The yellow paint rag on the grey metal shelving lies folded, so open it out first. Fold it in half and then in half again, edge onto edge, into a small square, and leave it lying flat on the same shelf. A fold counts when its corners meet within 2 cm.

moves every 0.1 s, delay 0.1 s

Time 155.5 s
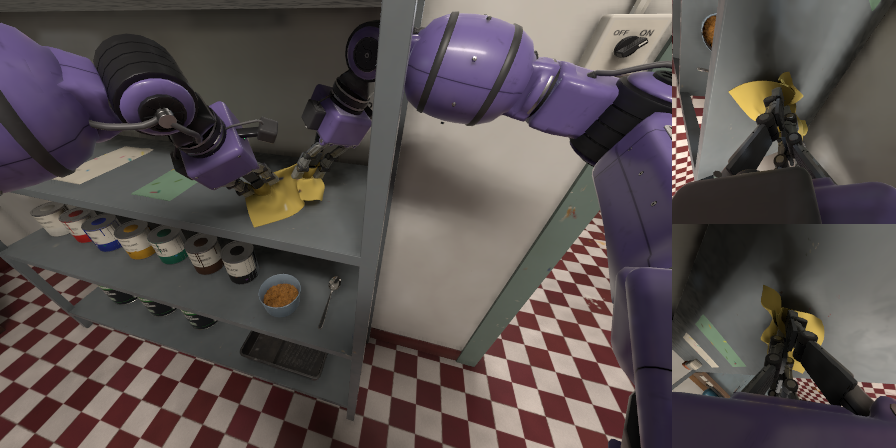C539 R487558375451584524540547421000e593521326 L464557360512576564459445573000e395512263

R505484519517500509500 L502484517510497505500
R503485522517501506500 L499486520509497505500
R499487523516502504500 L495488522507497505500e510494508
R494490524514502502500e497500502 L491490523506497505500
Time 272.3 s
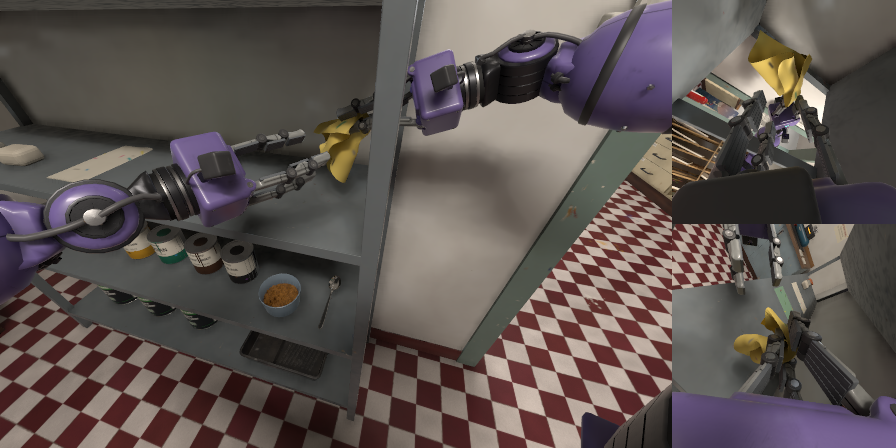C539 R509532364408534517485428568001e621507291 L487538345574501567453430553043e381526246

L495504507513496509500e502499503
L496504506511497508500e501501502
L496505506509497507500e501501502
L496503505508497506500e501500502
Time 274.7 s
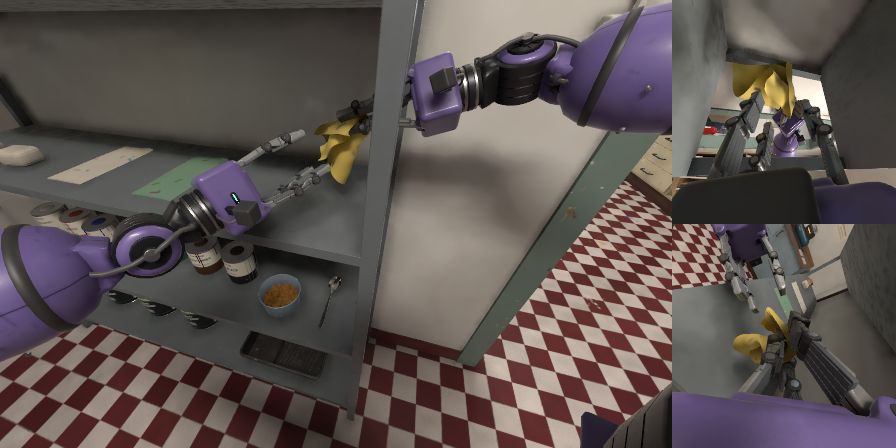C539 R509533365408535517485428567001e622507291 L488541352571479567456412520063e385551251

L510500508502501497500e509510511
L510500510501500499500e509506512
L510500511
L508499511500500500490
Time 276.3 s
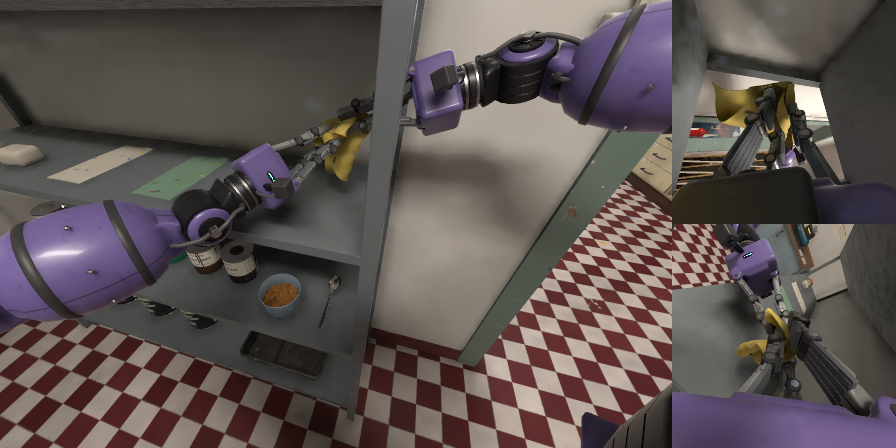C539 R509532364408534517485428567001e622507291 L496539367572475565454413517014e395549265

hold
L499500500
hold
L499500500500500500495
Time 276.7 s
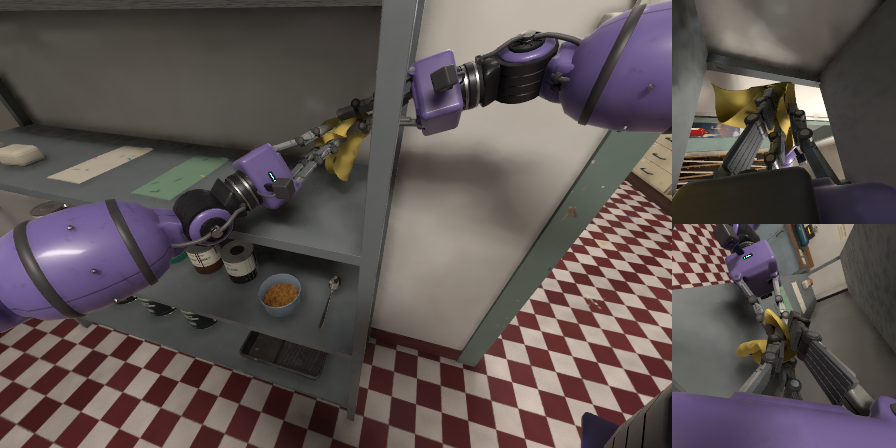C539 R509532364408534517485428567001e621507291 L496540367572475565454413518014e395549265

L499500501501501500500
L499500502501502500500
L499500503502503499500
L499500504502504499497
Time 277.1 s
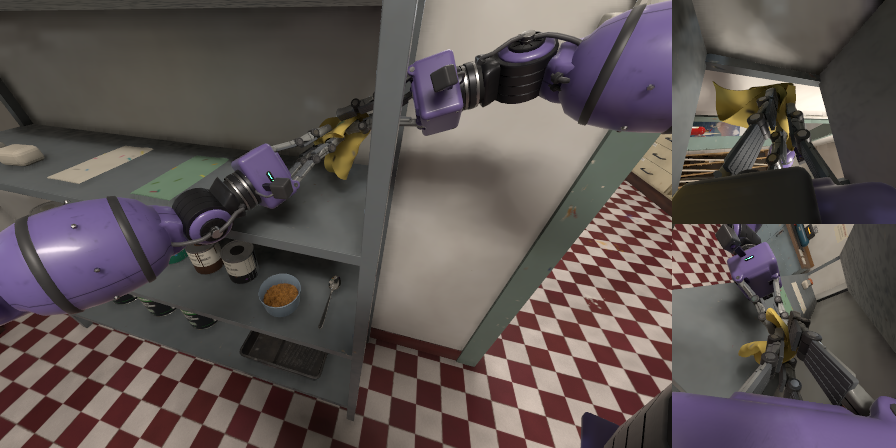C539 R509532364408534517485428567001e621507291 L495540368573473562453413517008e396546266

L499501505502505499500
L498501505503505499506
L498502505503506499500
L499502504503506499500
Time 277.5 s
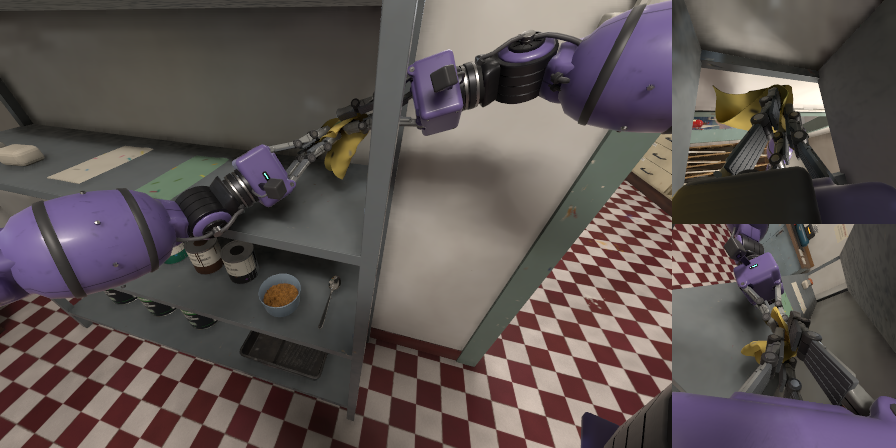C539 R509532364408534517485428567001e621507291 L495540370578469555453413517002e398540270

L499502504503505499500
L499501504502503499500
L499501502501502500500
L499501501501502500500
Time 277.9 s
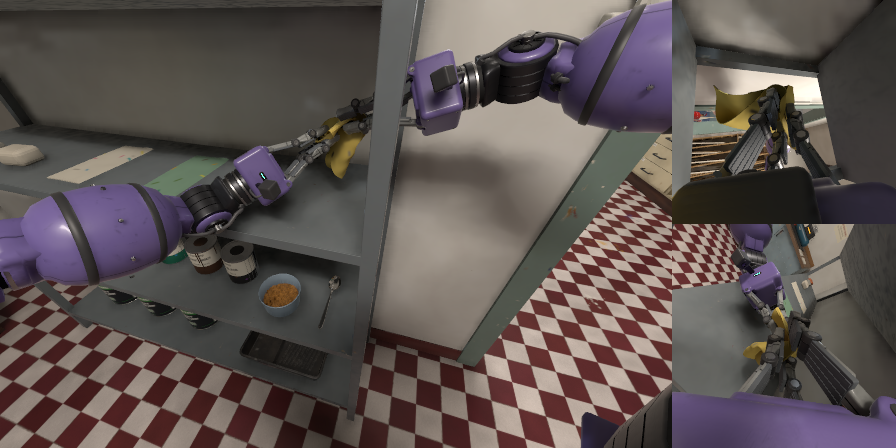C539 R509532364408534517485428567002e621507291 L495541371581466549453413517006e401539272

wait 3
L500500500
hold
L500500500500500500509
L500501500
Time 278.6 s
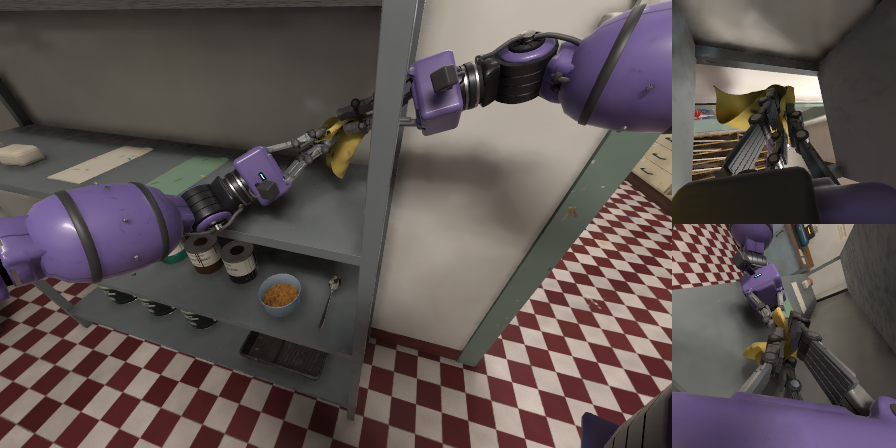C539 R509532364408534517485428567001e621507291 L494541371581466547453413518006e402539273

L500502499500499500500
L501504498499498501500
L502504497
L502502495499498500500
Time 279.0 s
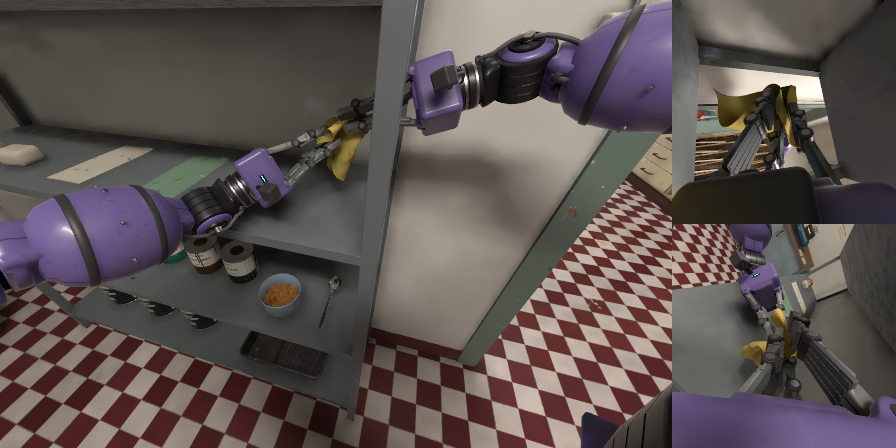C539 R509532364408534517485428567001e621507291 L495542371581467549454413517015e401540272

L502500494499498500495
L502498493499498500500
L502496495499498501492
L502496497
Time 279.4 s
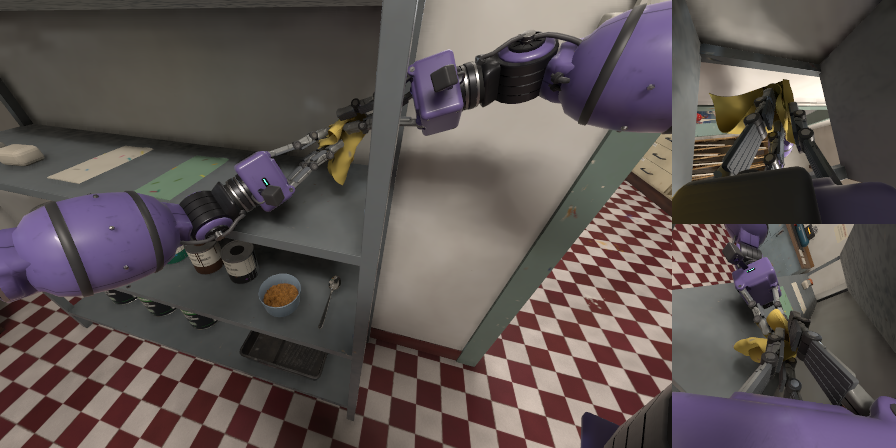C539 R509532364408534517485428567001e621507291 L496541368579468553454413517015e398541270

L501495499
L500496501500500499495
L500496502
L500497501
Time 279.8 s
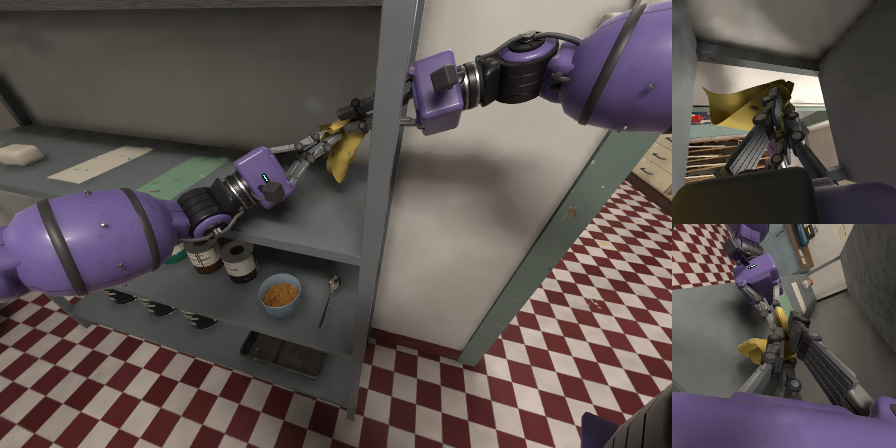C539 R509532364408534517485428567002e621507291 L496540368579468553453413517000e398541270

L500498501
L500499501
hold
hold
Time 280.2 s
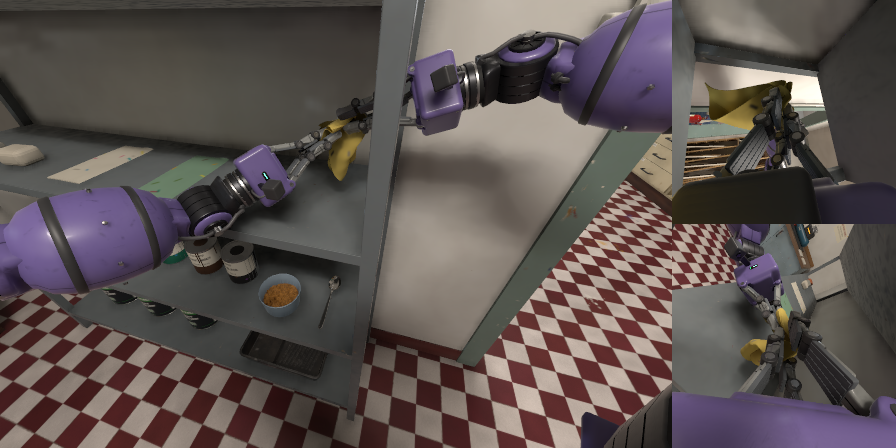C539 R509532364408534517485428567002e621507291 L496539369579468553453413517000e398540270

hold
R500500500500500500512
R502499500
R504499499500500500523
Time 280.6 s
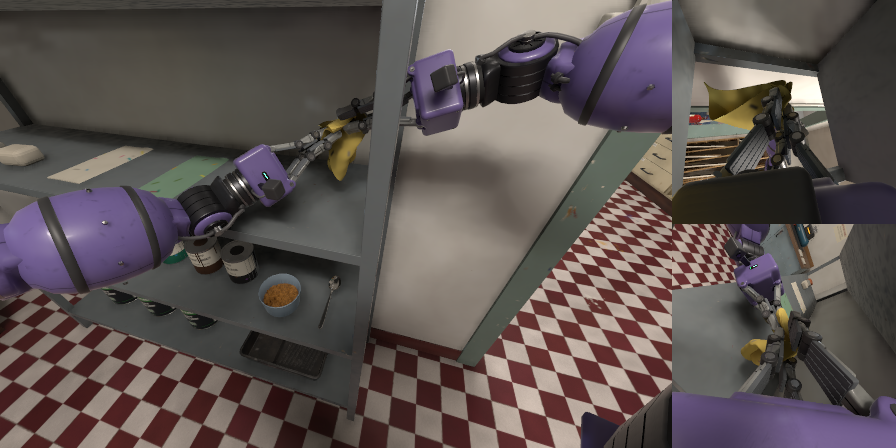C539 R509532364408534517485428568002e622507291 L496539369579468553453413517000e398540270

R507498498
R509496498500500500529
R512495498
R515494498500500500505 L500500500500500501500
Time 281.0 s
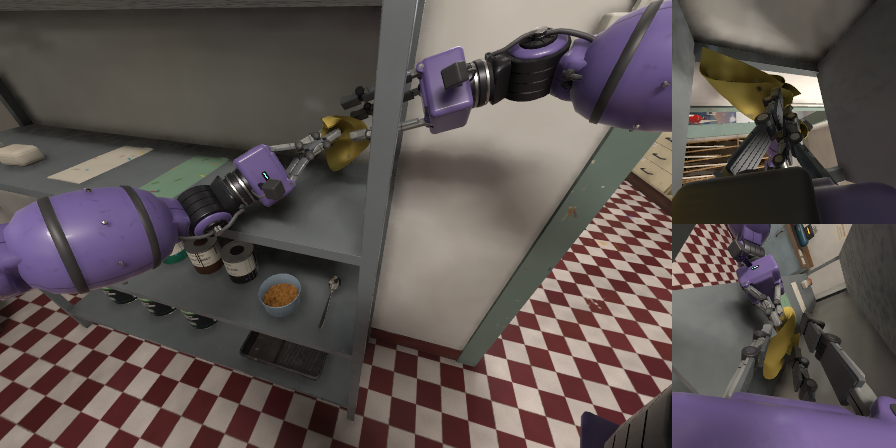C539 R513531364408534517485428568036e623506287 L496539369579468553453413517000e398540270

R519494497 L497497498499499504500
R521495496 L494494496499497507500
R524495496 L492492494499496509500
R526495496 L491492494498495510500
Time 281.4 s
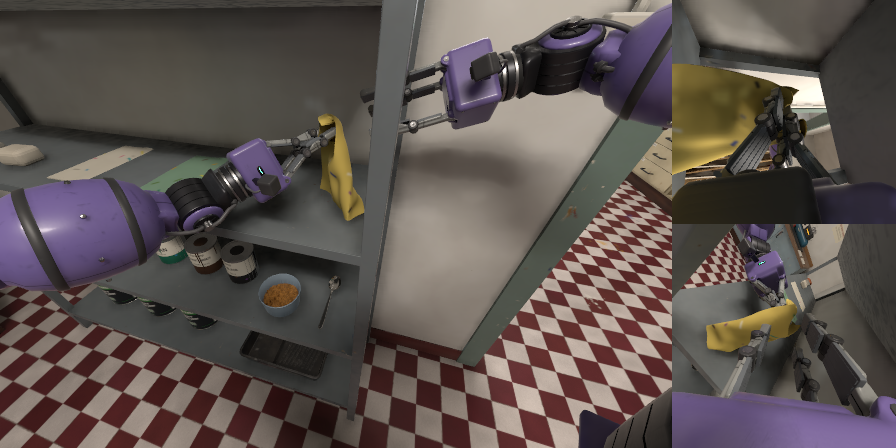C539 R522528362408534517486428568041e626506281 L494537367579476556461410517000e395535267

R524495496 L490490495498495511500
R520496496 L490491495498495512500
R511498498 L491490495499495512500
L491491494498495511500
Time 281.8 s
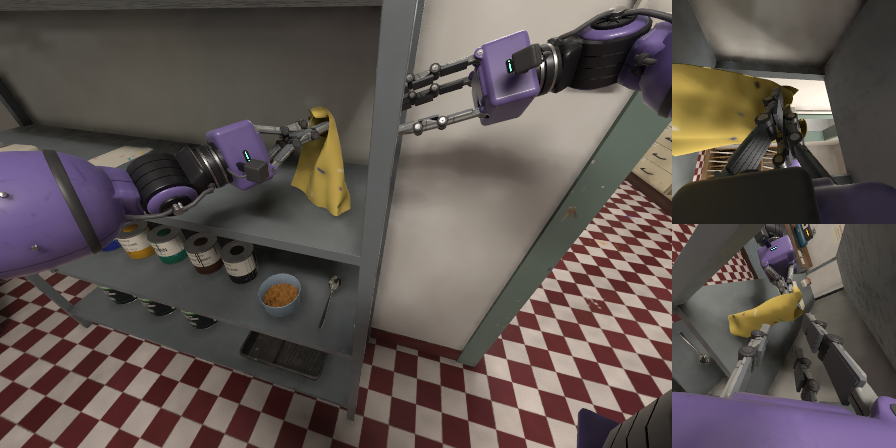C539 R531526361408534517486428568041e627506276 L489533365577491563476404516000e390527261

L490491495498495511500
L490491495498494511500
L490490494498494511500
L490491494498495511500
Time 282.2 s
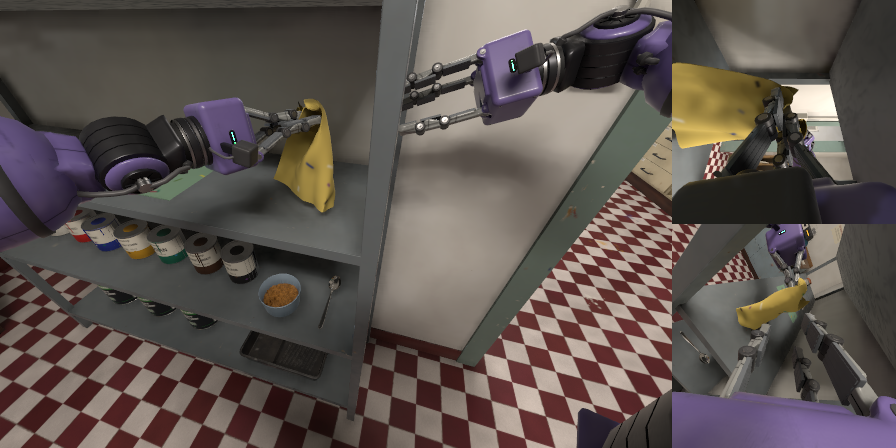C539 R531526361408534517486428568041e627506276 L485529362572506570490402518000e386520255

L490490495499495511500
L491491495499495511500
L491492494498495511500
L490491494498495511500
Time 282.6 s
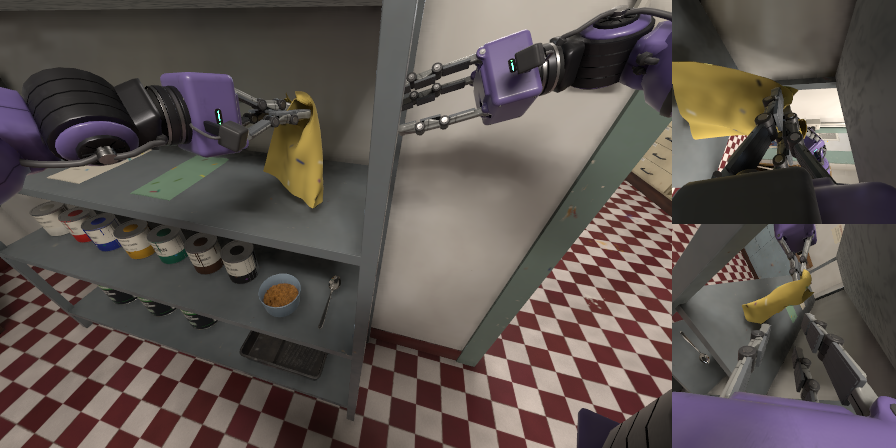C539 R531526361408534517486428568041e627506276 L480525360564518575505402520000e386511250

L492492495498495510500
L493493496498496509500
L496496498499498505500
hold
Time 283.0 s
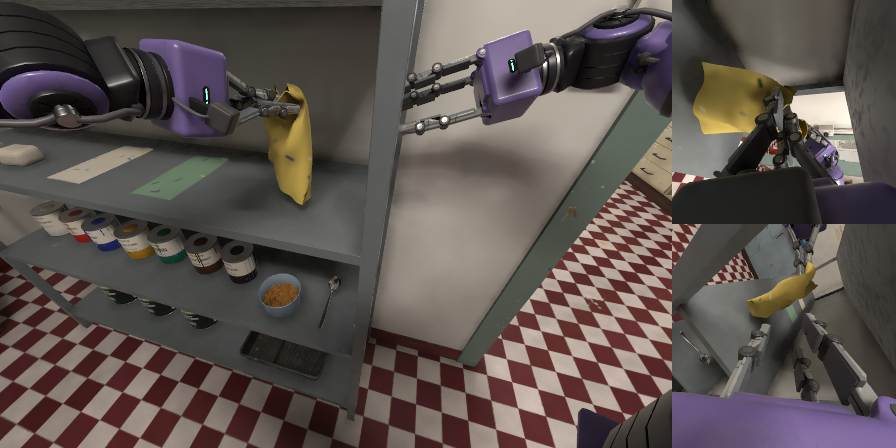C539 R531526361408534517486428568041e627506276 L477522358557527578516404522000e386503247

hold
hold
L500500500
hold
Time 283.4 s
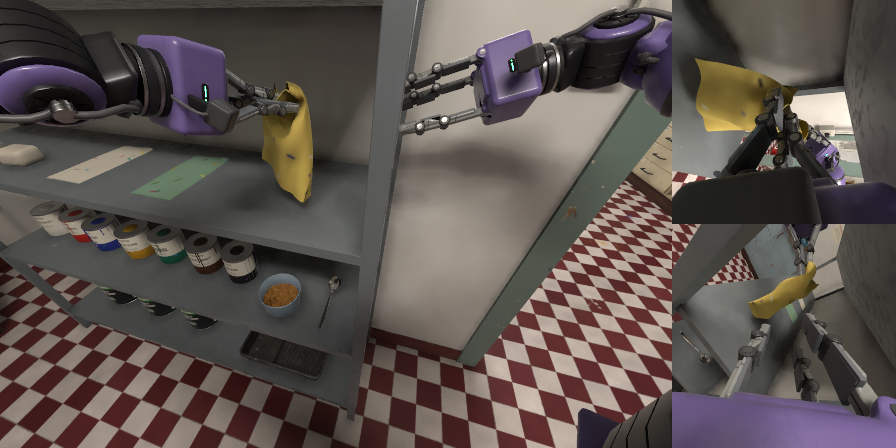C539 R531526361408534517486428568041e627506276 L477522358557527578516404522000e386503247

hold
hold
hold
hold
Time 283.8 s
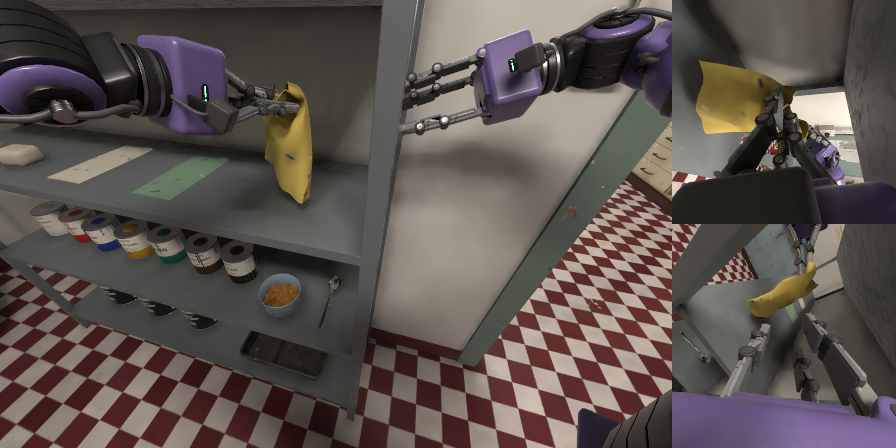C539 R531526361408534517486428568041e627506276 L477522358557527578516404522000e386503247

hold
hold
hold
hold
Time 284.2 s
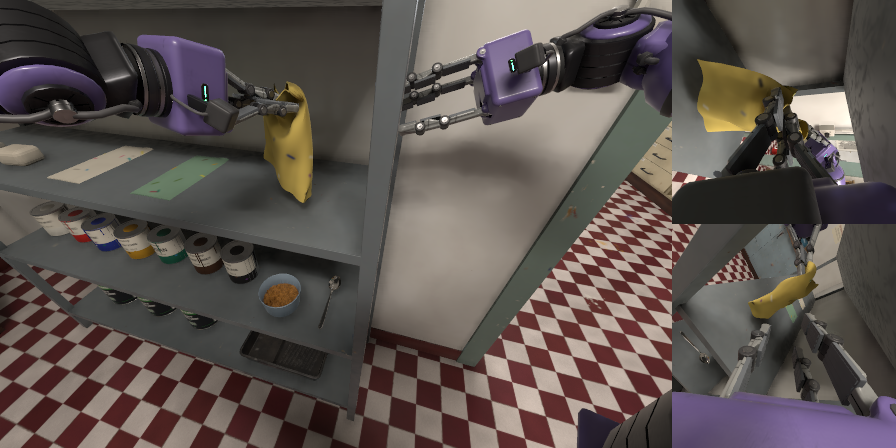C539 R531526361408534517486428568041e627506276 L477522358557527578516404522000e386503247

hold
hold
hold
hold
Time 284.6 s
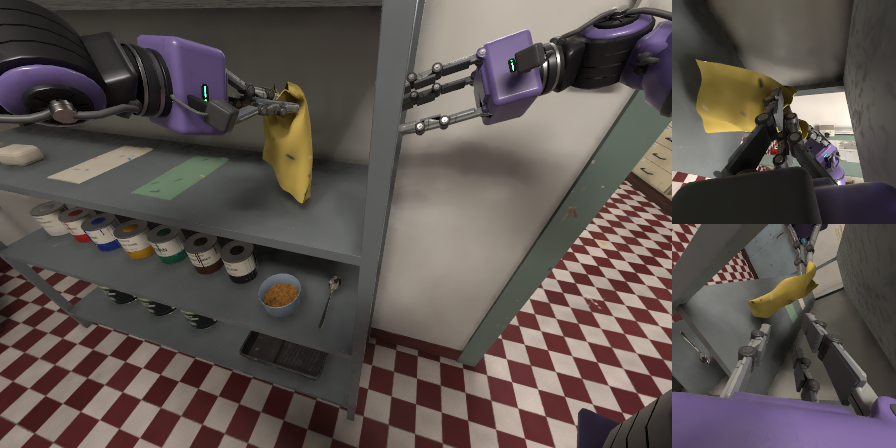C539 R531526361408534517486428568041e627506276 L477522358557527578516404522000e386503247

hold
hold
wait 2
L497500498496498496500
L493500495491496492500
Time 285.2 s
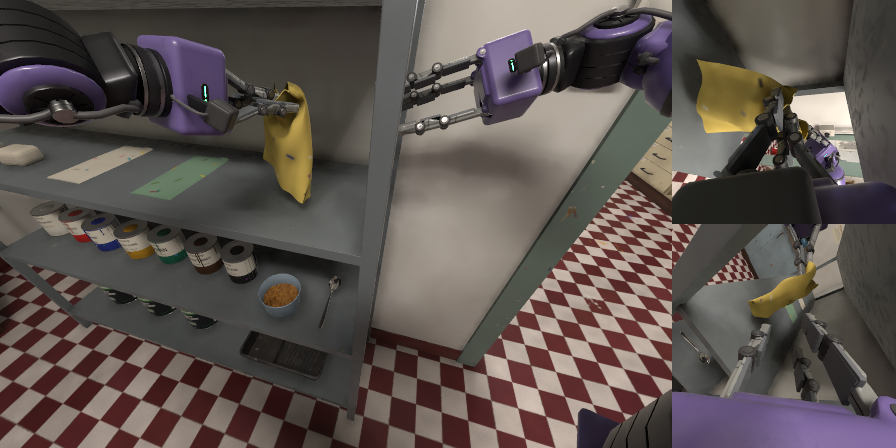C539 R531526361408534517486428568041e627506276 L477522358557528578513404525000e386503247

L490499493489495489500
L490498493488494488500
L490499493488494487500
L490499493488494487500
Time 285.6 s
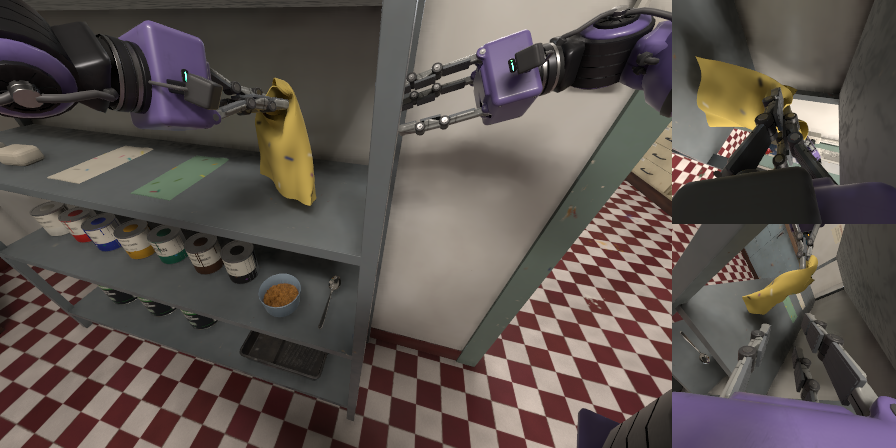C539 R531526361408534517486428568041e627506276 L473521355555531577494409542000e384503243

L490500493487494487500
L490499493488494487500
L491499494488494488500
L493499495488494488500
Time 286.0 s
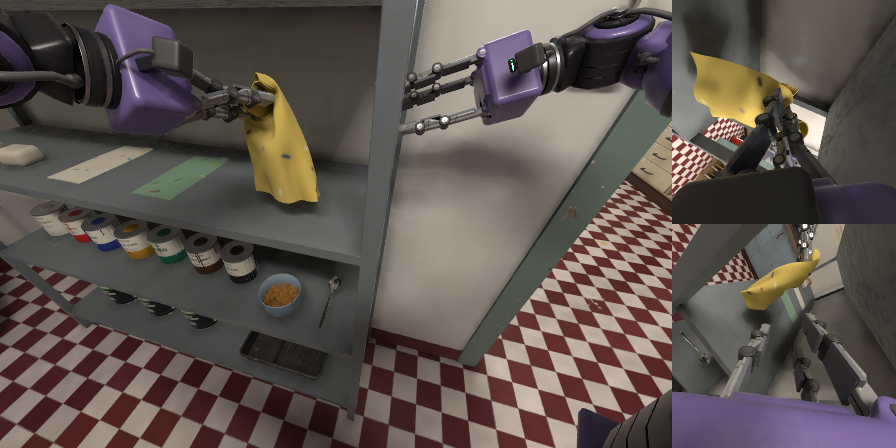C539 R531526361408534517486428568041e627506276 L468521352555535576472422556000e382503239

L495499497488493487500
L496500498488493487500
L497499499489493487500
L497500499489492487500e501495498
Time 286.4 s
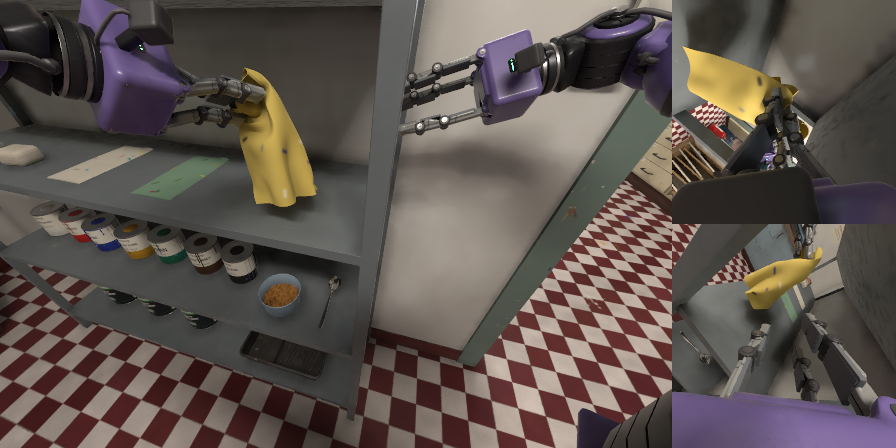C539 R531526361408534517486428568041e627506276 L466521351554538575452441565000e382503238

Re501504501 L498500499489492487500
L498500498489493488500
L497500499489493488500
L496499499489492487500
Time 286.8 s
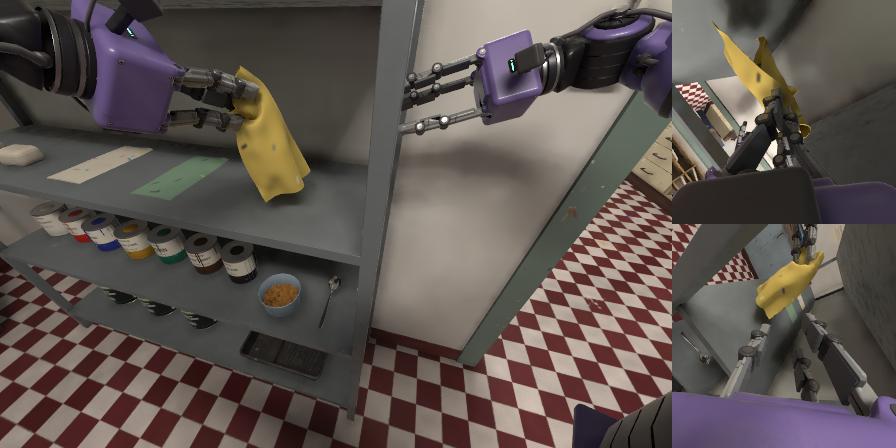C539 R531527361408534517486428568041e628507276 L465521350553541574435463566000e382501237

L497499498488492487500
L497499498489493487500
L497499499489493487500e500496497
L497501499489493487500
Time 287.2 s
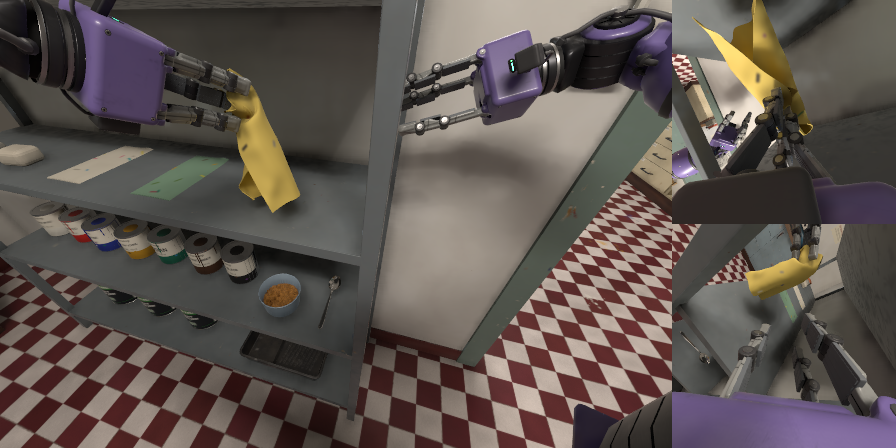C539 R531527361408534517486428568041e628507276 L464521349553543573423489562000e382500236

L498500499490492487500
L499501499490492486500
L500500499491493486500
L500501500491493486500
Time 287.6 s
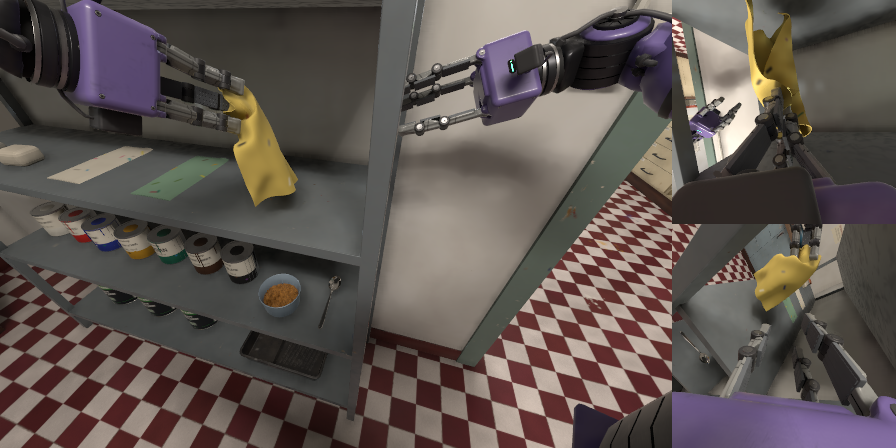C539 R531527361408534517486428568041e628507276 L463521349554543573416515553000e382500235

L500501500491492485500
L500500499491492485500
L500500499491493486500e501496498
L500501500491493486500
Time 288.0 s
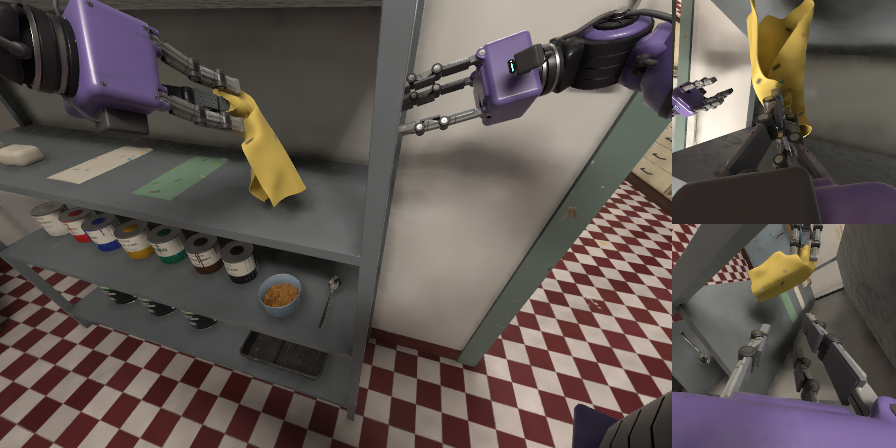C539 R531527361408534517486428568041e628507276 L463521349554541573417540539000e382499234

L500500500491492485500
L500501499491492486500
L500500499491493486500
L500500500491493485500
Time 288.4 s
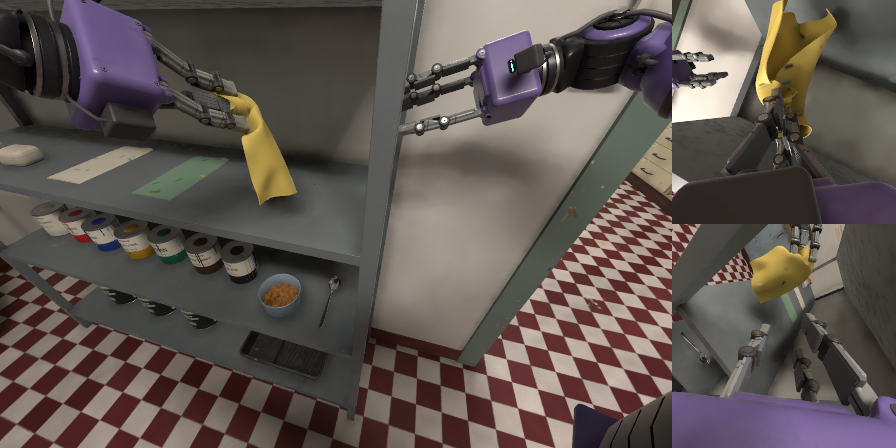C539 R531527361408534517486428568041e628507276 L463521349555539574425562522000e382498233

L499501500491492485500
L500501500491493486500
L501501501490495486500
L502501503490496485500
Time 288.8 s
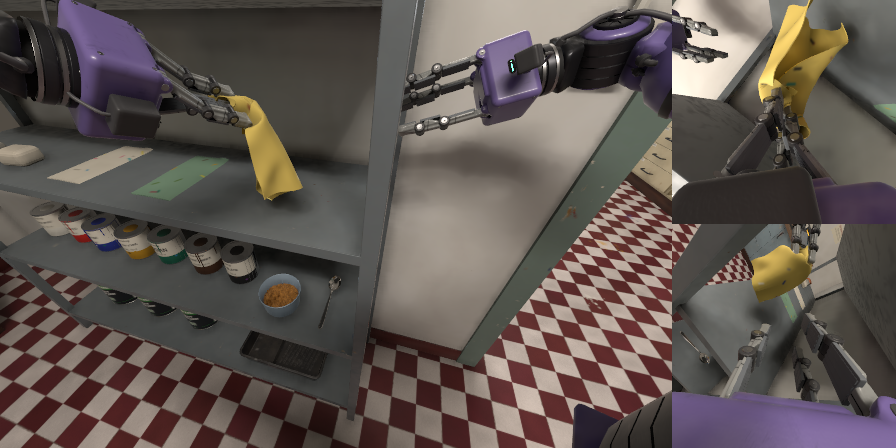C539 R531527361408534517486428568041e628507276 L463522349556538574440580505000e382498233

L503502505491497484500
L503502505491498484500
L504501505491499484500
L504500505491499484500
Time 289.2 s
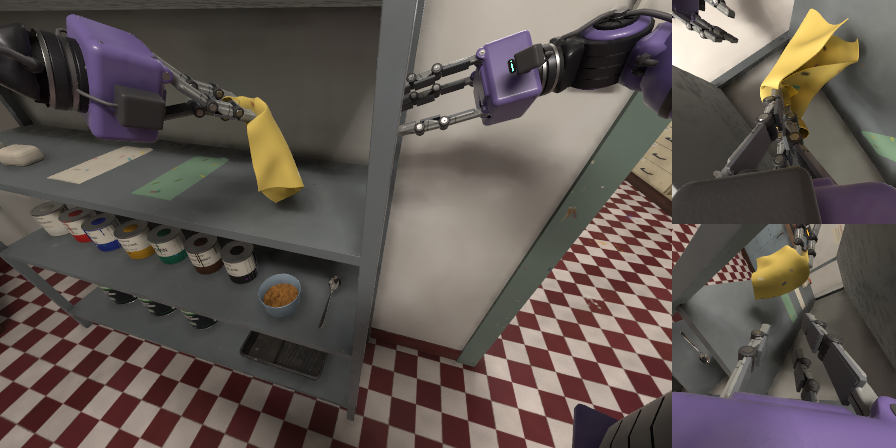C539 R531527361408534517486428568041e628507276 L465522351562534571461592491000e381503236

L503501505491498484500
L502501504492498486500
L502501502496499492500
hold
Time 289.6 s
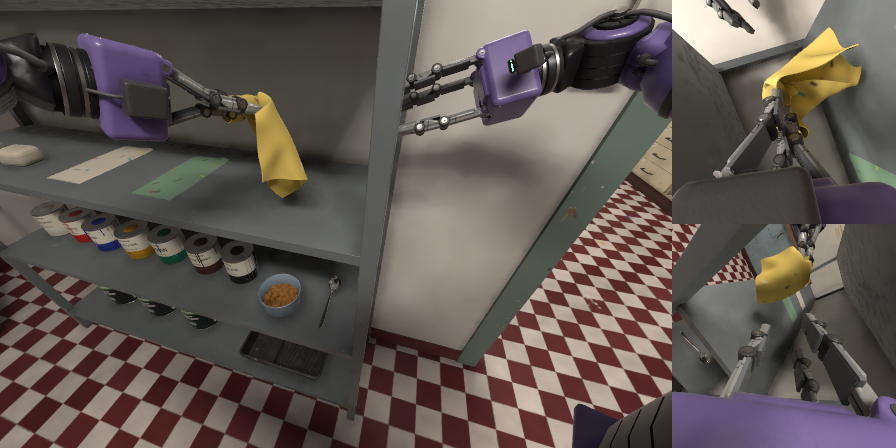C539 R531527361408534517486428568041e628507276 L466523353566529569479596479000e380508238

L500500500500500500500
L500500500
hold
hold
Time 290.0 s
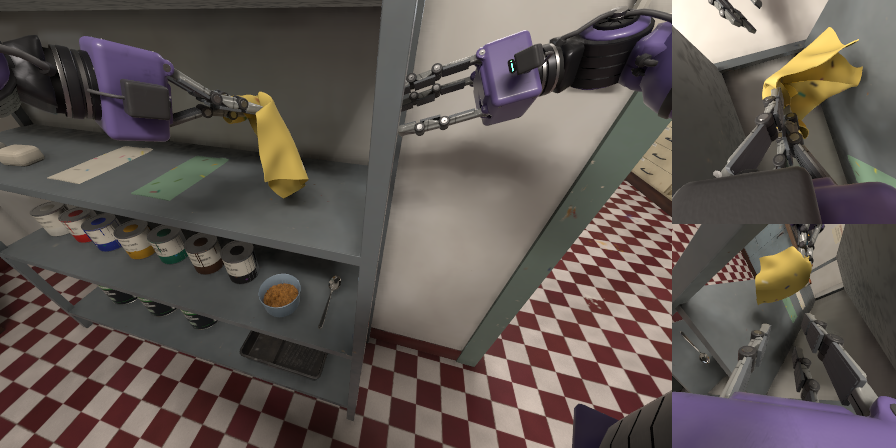C539 R531527361408534517486428568041e628507276 L466523353566529569479596479000e380508238

hold
hold
hold
hold
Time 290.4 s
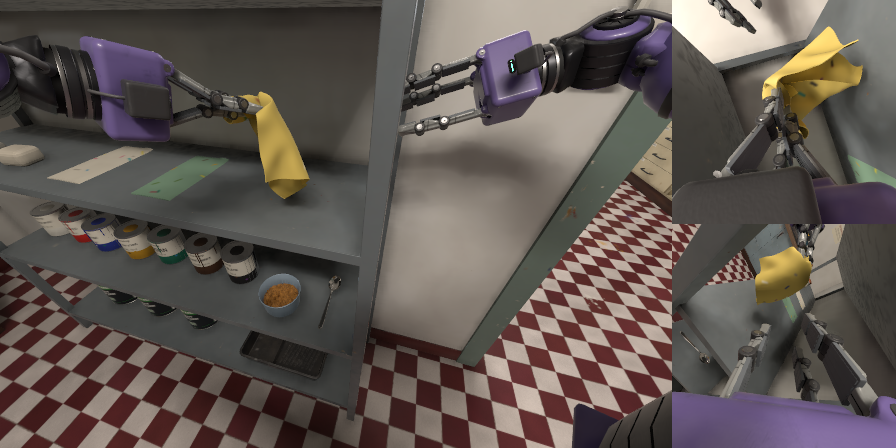C539 R531527361408534517486428568041e628507276 L466523353566529569479596479000e380508238

hold
hold
hold
L509502499501504499500
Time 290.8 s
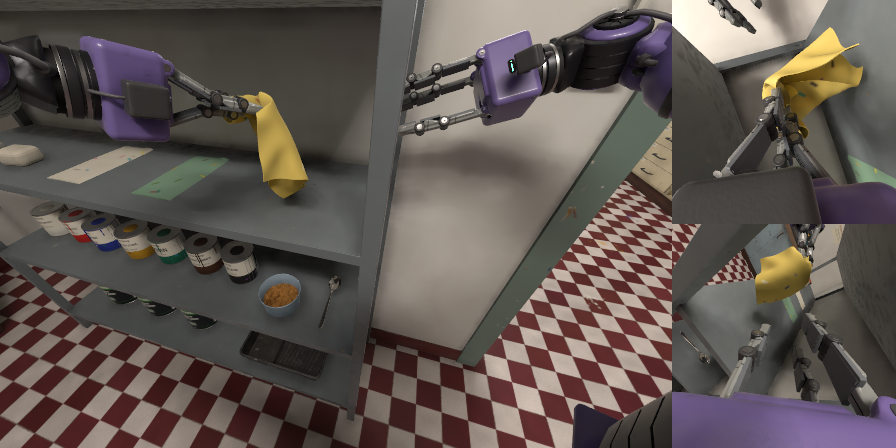C539 R531527361408534517486428568041e628507276 L466523353566529569479596479000e380508238

L517505498502508498500
L517510498501511497500
R500500500 L513513499501512497500
L504518500501511498500
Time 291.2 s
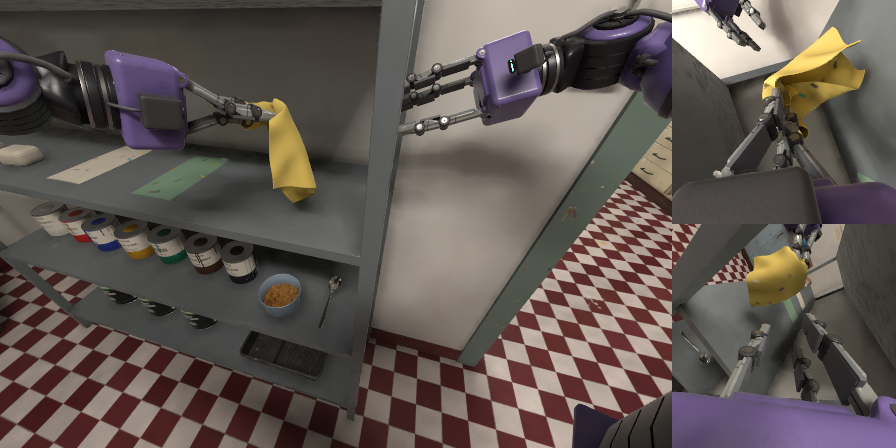C539 R531527361408534517486428568041e628507276 L473527352577526559480597484000e380520245

L496520500501509499500
L489520501501507500500
L484519502500506500500
L481518503499505500500
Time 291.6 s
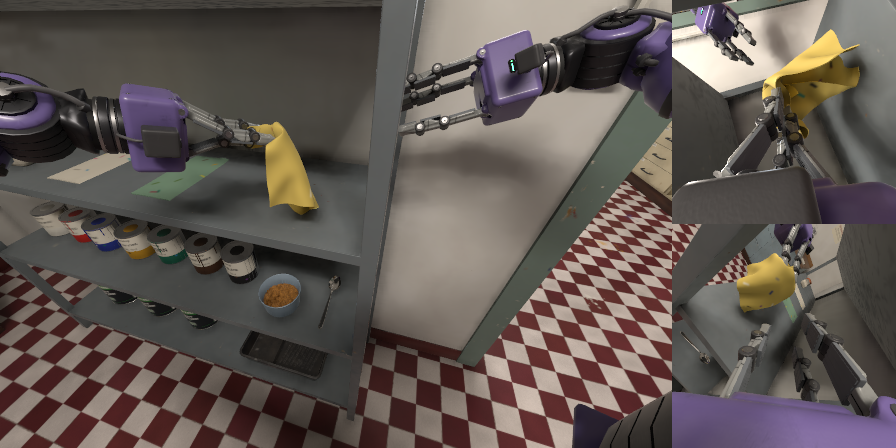C539 R531527361408534517486428568041e628507276 L468535352583525549478597488000e381533247

L481518503499504501500
L482518503499503501500
L482518503499503501500
L482517503500503501500
